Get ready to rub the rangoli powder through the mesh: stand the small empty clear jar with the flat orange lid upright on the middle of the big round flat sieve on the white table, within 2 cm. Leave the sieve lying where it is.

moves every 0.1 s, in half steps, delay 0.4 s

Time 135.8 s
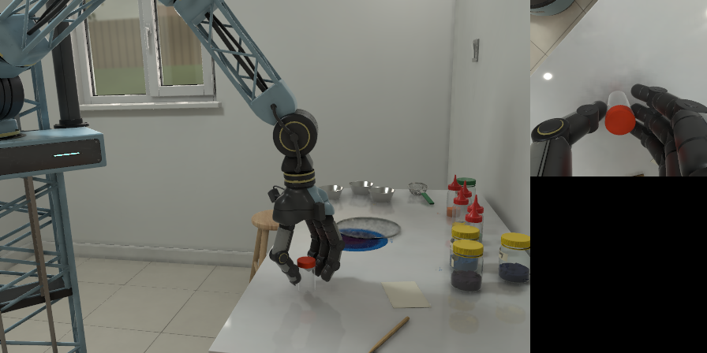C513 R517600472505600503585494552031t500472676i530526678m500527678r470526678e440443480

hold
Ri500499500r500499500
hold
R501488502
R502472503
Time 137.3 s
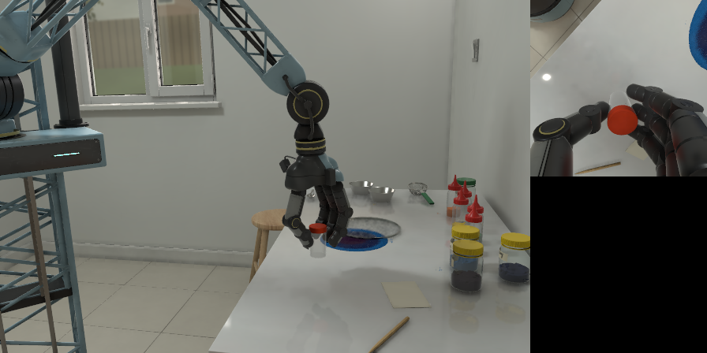C513 R526586488505600503585494552027t500476675i530519677m500527678r470519677e440437491

R550500598
R552500597
R550500598t500506499m500489497
R551500595
R550500598
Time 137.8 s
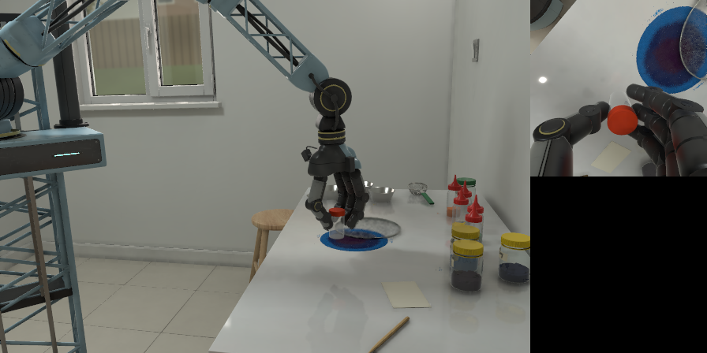C513 R539586513504600503585495552027t500476675i530519677m500527678r470519677e447443506

R552500597
R552504597
R550512594
R544524583
R533534564
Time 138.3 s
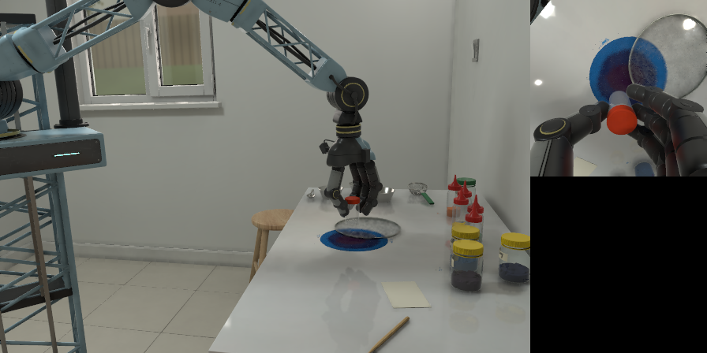C513 R553586538504600503585495552027t500476675i530519677m500527678r470519677e454454520

R521538541
R511536519
R502524508
R499510503
hold
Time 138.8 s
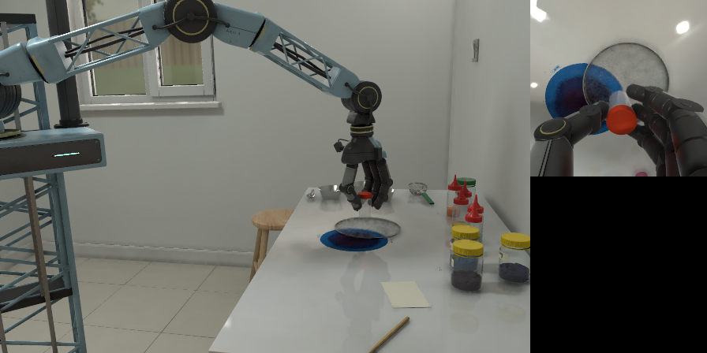C513 R565591560504600503585495552027t500476675i530519677m500527678r470519677e460471534

R499500498
hold
hold
hold
hold
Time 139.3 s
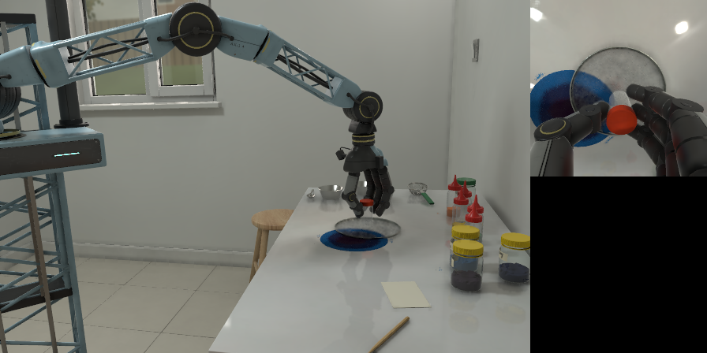C513 R566596563505600503585494552027t500476675i530519677m500527678r470519677e462477536

R499498498
hold
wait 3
R498502501t500507498i500499500m500488497r500499500
R498506501
R498510501
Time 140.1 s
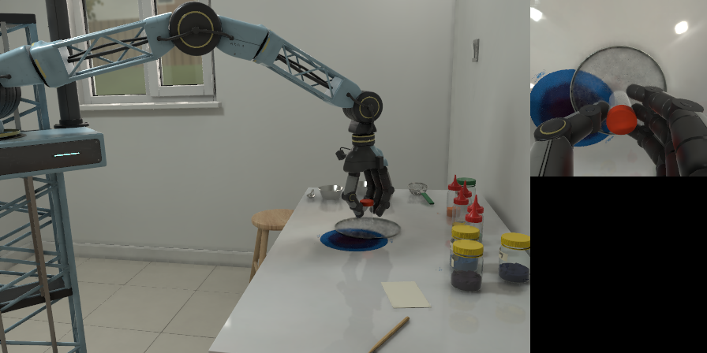C513 R566596562505600503585494552027t500476675i530519677m500527678r470519677e461477536

R500510500
R499510498
R499508498
R499508498
R500508500
R500508500
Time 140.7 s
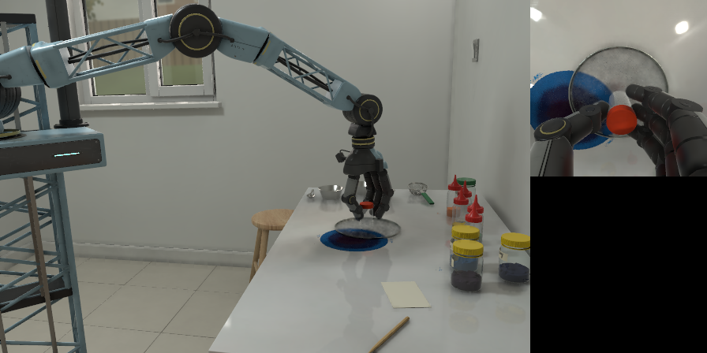C513 R566598562505600503585494552027t500476675i530518677m500527679r470518677e462478536

R500498500
hold
hold
hold
hold
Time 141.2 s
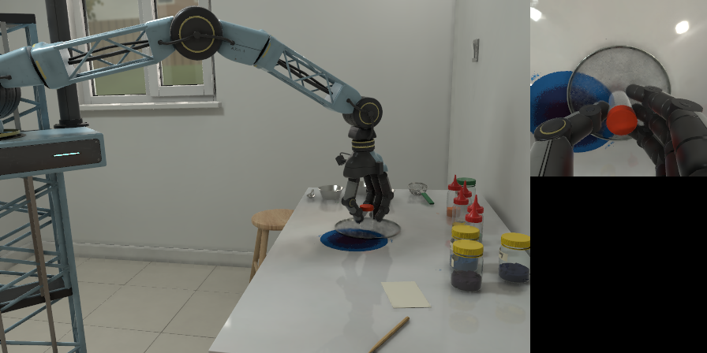C513 R566600562505600503585494552027t500476675i530518677m500527679r470518677e462479536

hold
R500500500t500505499m500490497
R500502500t500502500m500496499
Rt500499500m500501500
Ri500501500r500501500
Rt500499500i500502500m500501500r500502500
Rt500499500m500501500
Rt500497500i500503500m500503500r500503500
R498496501t500493500i500508501m500506500r500508501
R498482501t500490500i500512501m500508500r500512501
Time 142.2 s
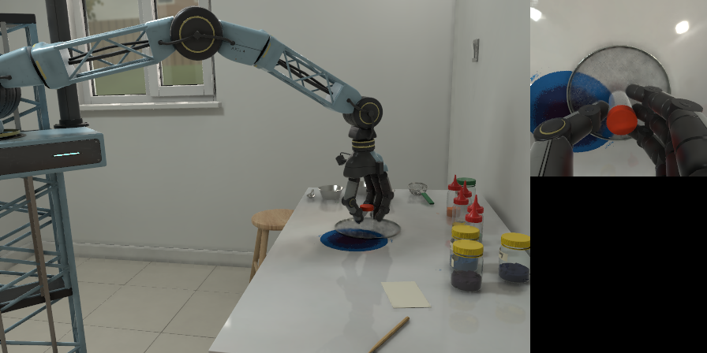C513 R566600562505600503585494552030t500475676i530518677m500528679r470518677e462479536

R500462500t500489500i500514501m500509499r500514501
R499436498t500488500i500514501m500510499r500514501
R499416498t500488500i500514500m500511499r500514500
R500394500t500487500i500513500m500511500r500513500
R500388500t500487500i500513500m500511500r500513500
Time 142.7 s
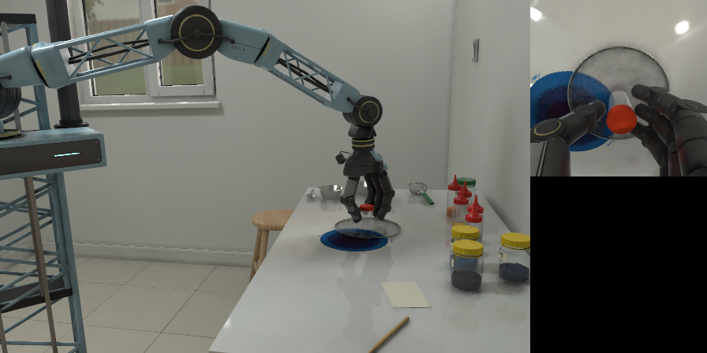C513 R566598563505600503585494552044t500467676i530528678m500535679r470528678e462478536

R500400500t500487500i500512500m500511500r500512500
R499422498t500490500i500509500m500508500r500509500
R500456500m500504500
R500484500m500501500
hold
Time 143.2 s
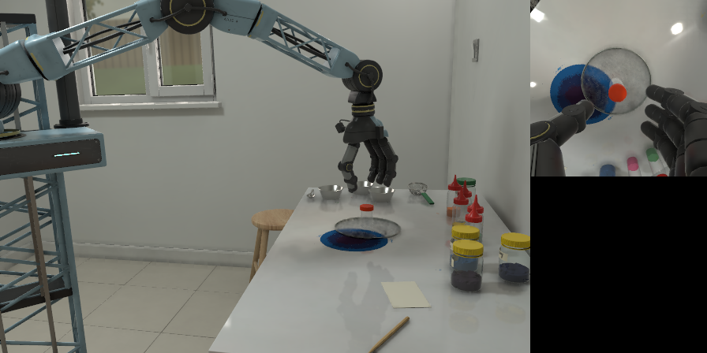C513 R566574562506600503585493552077t500450676i530548678m500551678r470548678e458465535

hold
hold
hold
hold
hold
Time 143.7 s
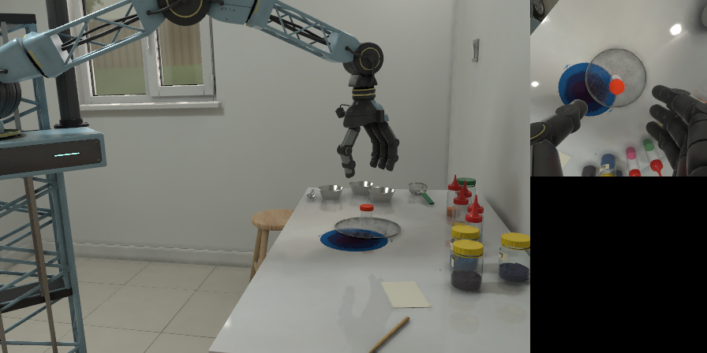C513 R566566562505600503585494552090t500443676i530555678m500556678r470555678e456460535

hold
hold
hold
hold
hold
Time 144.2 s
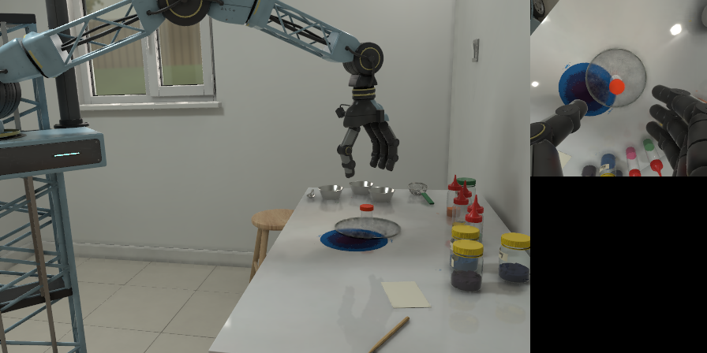C513 R566566562505600503585494552090t500443676i530555678m500556678r470555678e456460535

hold
hold
hold
hold
hold
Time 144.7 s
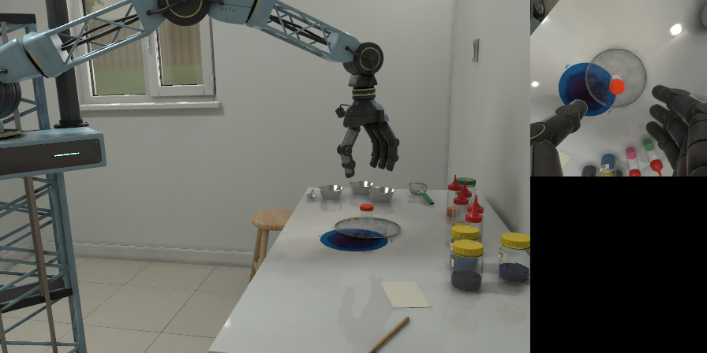C513 R566566562505600503585494552090t500443676i530555678m500556678r470555678e456460535

done
